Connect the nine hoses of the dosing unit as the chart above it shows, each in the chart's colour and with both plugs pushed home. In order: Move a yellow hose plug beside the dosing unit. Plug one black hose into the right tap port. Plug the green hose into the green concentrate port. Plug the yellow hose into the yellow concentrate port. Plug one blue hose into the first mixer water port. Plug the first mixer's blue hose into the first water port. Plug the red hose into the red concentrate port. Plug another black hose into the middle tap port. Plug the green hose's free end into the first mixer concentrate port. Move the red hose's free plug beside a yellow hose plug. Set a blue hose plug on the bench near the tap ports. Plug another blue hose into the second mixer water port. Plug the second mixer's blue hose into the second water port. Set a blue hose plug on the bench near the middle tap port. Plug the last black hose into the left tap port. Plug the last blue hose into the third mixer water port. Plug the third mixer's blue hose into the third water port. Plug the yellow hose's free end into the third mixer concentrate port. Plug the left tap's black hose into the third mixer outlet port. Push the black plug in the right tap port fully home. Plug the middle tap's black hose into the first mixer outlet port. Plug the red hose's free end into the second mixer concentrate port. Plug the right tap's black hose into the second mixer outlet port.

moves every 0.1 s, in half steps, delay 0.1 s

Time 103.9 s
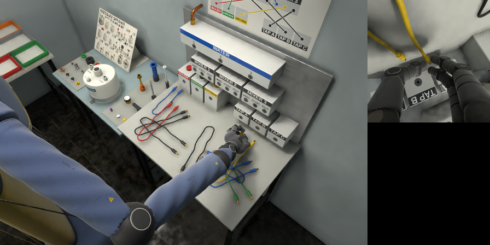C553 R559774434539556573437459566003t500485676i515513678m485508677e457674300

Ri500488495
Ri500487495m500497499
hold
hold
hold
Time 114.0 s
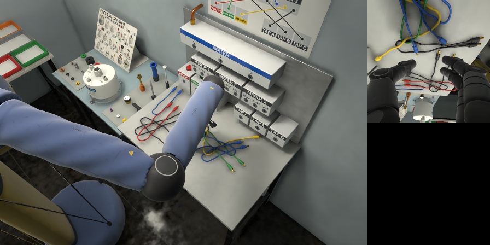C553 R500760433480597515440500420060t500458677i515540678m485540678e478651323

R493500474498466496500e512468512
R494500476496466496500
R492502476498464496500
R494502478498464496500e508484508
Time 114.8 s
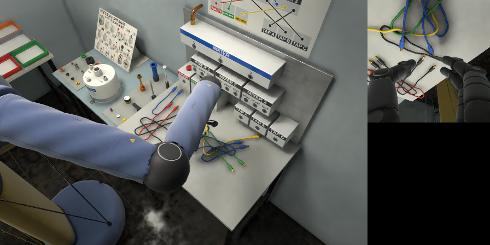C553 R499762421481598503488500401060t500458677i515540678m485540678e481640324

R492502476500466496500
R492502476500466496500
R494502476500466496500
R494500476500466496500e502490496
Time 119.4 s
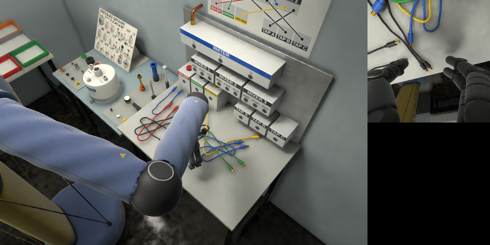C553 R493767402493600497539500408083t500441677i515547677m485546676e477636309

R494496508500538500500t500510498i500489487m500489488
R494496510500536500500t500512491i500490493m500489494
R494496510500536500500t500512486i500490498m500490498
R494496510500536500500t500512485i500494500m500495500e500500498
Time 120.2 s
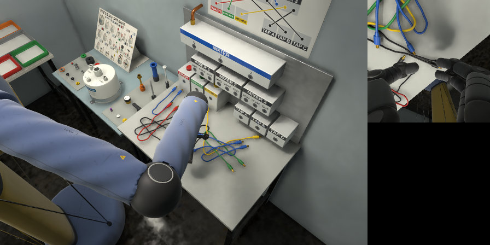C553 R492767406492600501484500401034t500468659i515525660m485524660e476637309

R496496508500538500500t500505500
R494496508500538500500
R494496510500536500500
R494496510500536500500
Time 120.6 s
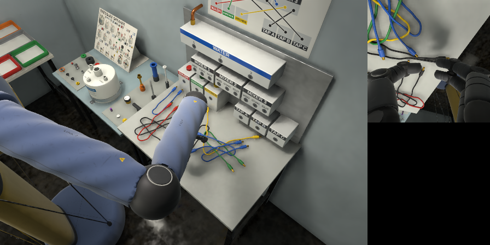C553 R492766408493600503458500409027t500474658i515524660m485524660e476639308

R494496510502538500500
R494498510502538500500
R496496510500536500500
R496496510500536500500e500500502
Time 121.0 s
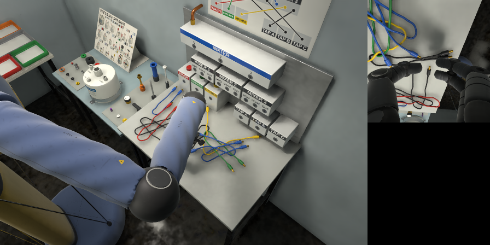C553 R491766410494600506434500425027t500474658i515524660m485524660e475640308

R494496510500538498500
R494496510500538498500
R494498510500536500500
R494498508500536500500
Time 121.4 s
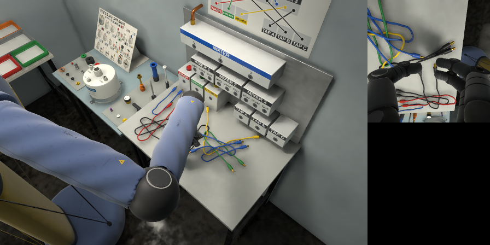C553 R491766412496600507416500445027t500474658i515524660m485524660e475640308

R494498508500536500500
R494496510500536500500
R494496510500538500500
R494498510500538500500
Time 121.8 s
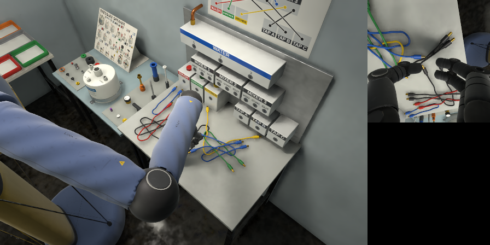C553 R490766414497600508405500470027t500474658i515524660m485524660e475642308

R494498510502536500500
R494498510502536500500
R494498508500538500500
R494498510500538498500e502504508
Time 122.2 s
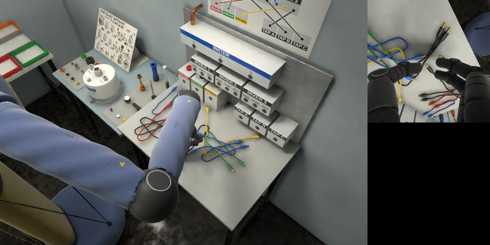C553 R489766416499600509400500497027t500474658i515524660m485524660e474644308

R494498510500536498500
R496496510500536500500
R496496510500538500500
R496498510500538500500
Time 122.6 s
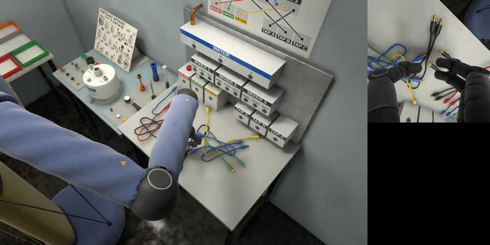C553 R489767418502600509403500525027t500474658i515524660m485524660e475645310

R494500510500536500500
R494502510500536500500
R494502510500538500500
R494500510500538500500
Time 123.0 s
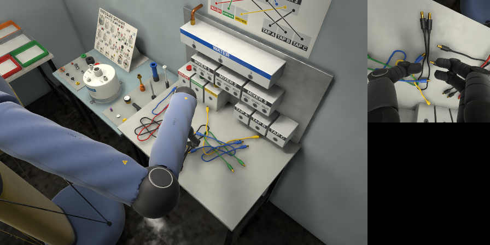C553 R488767420504600508414500551027t500474658i515524660m485524660e475647312

R494498512500536498500
R494500512500536498500
R494500512500538500500e504506516
R496502510500538500500
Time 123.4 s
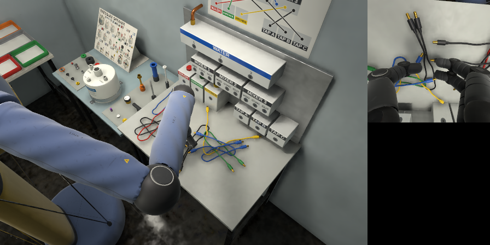C553 R488768423507600506431500572027t500474658i515524660m485524660e475649315

R496502510500536500500
R494502510500536500500
R494500510500538500500
R494502512500538500500
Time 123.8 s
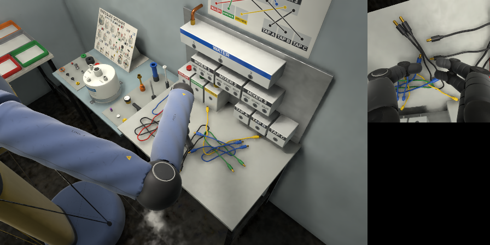C553 R488769425508600505454500589027t500474658i515524660m485524660e476651318

R494504512500536500500
R492504512500536500500
R492504510498536498500
R492504510498538498500e506500524
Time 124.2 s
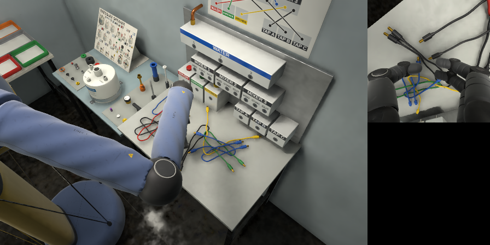C553 R487770427508600502480499598027t500474658i515524660m485524660e476654322

R494504512500538500500e513488526
R494504512500536500500
R494506512500536500500e506504520
R494506510500538500500e506498522
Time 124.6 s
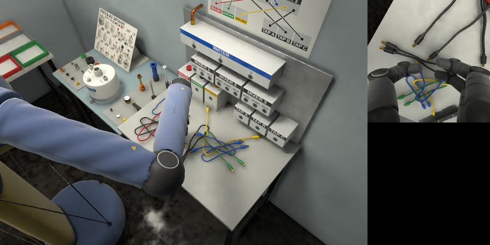C553 R486772429509600499507500600027t500474658i515524660m485524660e478654327

R494504512500538500500e511490526
R494502514500536500500
R494504512500536500500e509494526
R496504510500538500500e511484528
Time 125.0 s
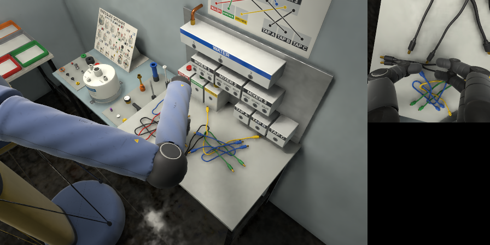C553 R485774432508600497535500594027t500474658i515524660m485524660e479653332

R496504512500538500500
R494506512500536500500
R494504510500532500500e504498520
R496502508500528500500e510482524
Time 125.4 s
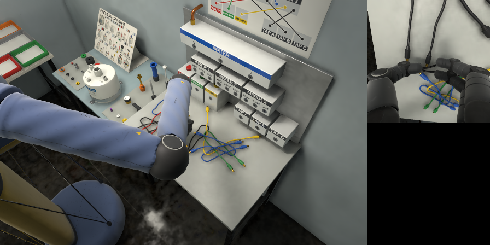C553 R485775434507600495559500581027t500474658i515524660m485524660e481652337

R496500508500522498500
R494500506500516500500
R496498502500510500500
R498498500
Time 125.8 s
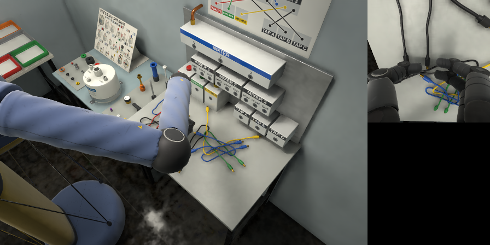C553 R485776436506600494572500569027t500474658i515524660m485524660e482650341

hold
hold
R498500500500498500500
R498504500
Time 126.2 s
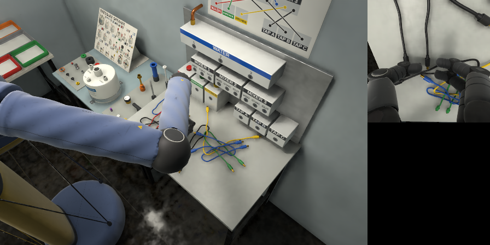C553 R485776436506600494573500568027t500474658i515524660m485524660e482651341

R496510500500496500500
R496514498e500502502
R496518496500496500500
R496520498500494500500
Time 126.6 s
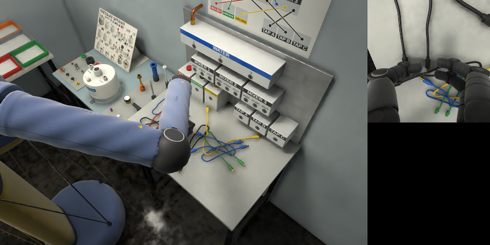C553 R485780436506600494572500570027t500474658i515524660m485524660e482651342

R494524498500494500500
R494524498500494498500
R496522498
R496518500
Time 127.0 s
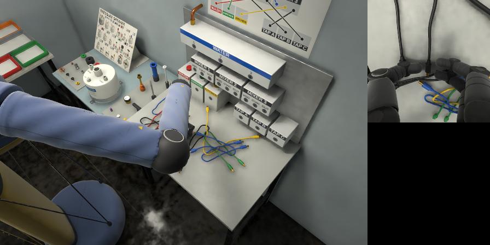C553 R484785435507600494569500573027t500474658i515524660m485524660e481653342

R496512502
R496506502
hold
R498498500
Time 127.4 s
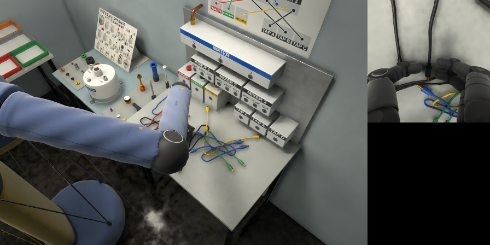C553 R484788435507600494569500573027t500474658i515524660m485524660e481655343

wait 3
R498498500
R498502498
hold
R496502500500500502500
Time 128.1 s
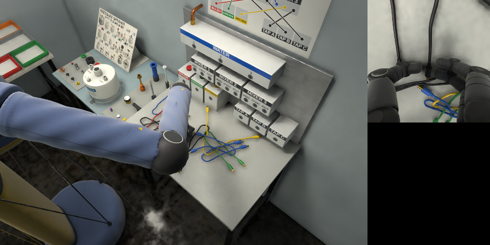C553 R484789435507600494568500573027t500475658i515524660m485524660e480656343

R496504500
hold
R498496500
Ri500501500
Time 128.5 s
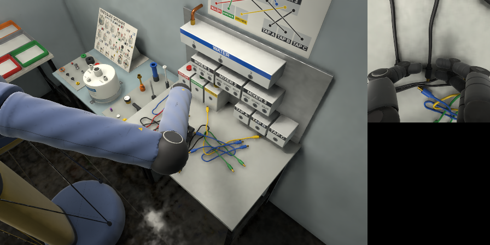C553 R484789435506600494568500573026t500475658i515524660m485524660e480656343

hold
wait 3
Rt500503500i500497500m500497500
Rt500505500i500495500m500495500
Rm500495500
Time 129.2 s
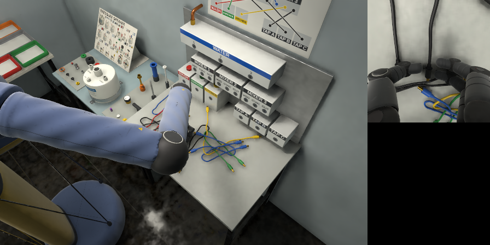C553 R484789435506600494568500573024t500476658i515523660m485523660e480656343

Rt500503500i500495500m500495500
Rt500503500i500495500m500495500
Ri500495500m500495500
Rt500503500i500495500m500495500
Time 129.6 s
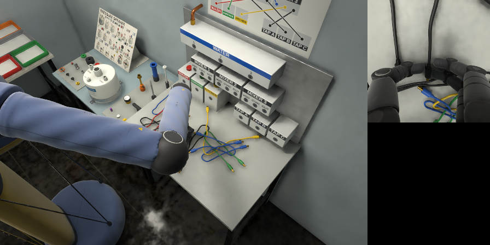C553 R484789435506600494568500573014t500481659i515517660m485517660e480656343

Rt500499500i500495500m500500499
R496498500i500495500m500501500
Ri500495500
R498500500i500495500
